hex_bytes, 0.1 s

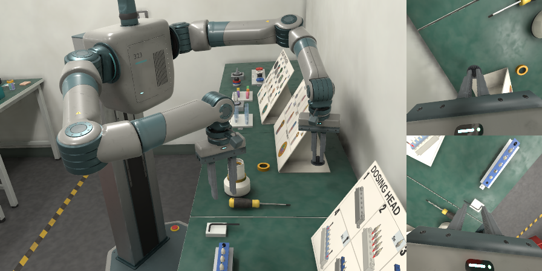R 6 612 887, 0 100 0, -94 0 -34, 44. L 344 671 1138, 4 99 9, -94 1 34, 12. Base. Camera 780, -4 44 90, 100 9 0

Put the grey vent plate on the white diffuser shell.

800800800800800800A738789177A8800800800FF3800800800
